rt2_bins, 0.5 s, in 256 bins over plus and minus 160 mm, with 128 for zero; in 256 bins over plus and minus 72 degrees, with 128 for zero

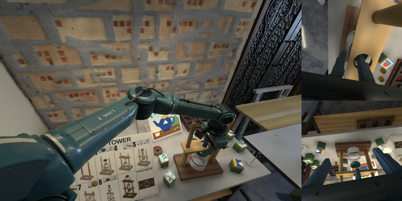R 360 -208 253, 31 35 -88, -76 65 0, 98. L 519 -42 193, 0 0 -100, 82 58 0, 26. Base. Head 27 33. Camera 109 41 675, 74 38 -55, 46 -89 0

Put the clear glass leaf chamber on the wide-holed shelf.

0 128 128 128 128 128 128 28 129 129 163 128 128 128 194 128 128 128 128 128
